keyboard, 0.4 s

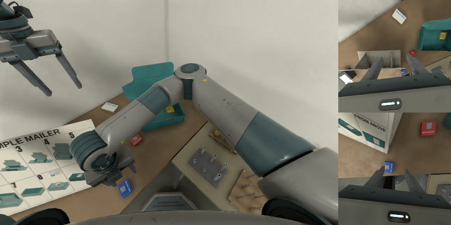R -176 532 115, 0 100 0, 82 0 57, 72. L -371 276 343, 0 100 0, 90 0 43, 84. Base. Head -2 50. Camera 628, 0 77 64, 100 0 0

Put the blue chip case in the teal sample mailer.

R> a6 f33 s15
